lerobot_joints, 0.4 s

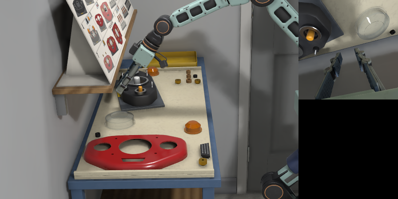R joints -8 35 -11 80 12 29 -8, 763 4 122, 60 0 -80, 0 100 0, 40. Torso joints 230. Base. Camera 524 1719 809, 7 -91 -40, -100 -6 -5
{"j1.pos": -7.7, "j2.pos": 35.1, "j3.pos": -11.0, "j4.pos": 80.0, "j5.pos": 12.0, "j6.pos": 29.0, "j7.pos": -7.9, "grip.pos": 29, "t1.pos": 230.4, "forward.pos": 0.0, "left.pos": 0.0, "turn_left.pos": 0.0}

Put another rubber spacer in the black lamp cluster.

{"j1.pos": -19.8, "j2.pos": 39.6, "j3.pos": -16.5, "j4.pos": 76.2, "j5.pos": 8.6, "j6.pos": 27.8, "j7.pos": 4.3, "grip.pos": 32, "t1.pos": 230.5, "forward.pos": 0.0, "left.pos": 0.0, "turn_left.pos": 0.0}
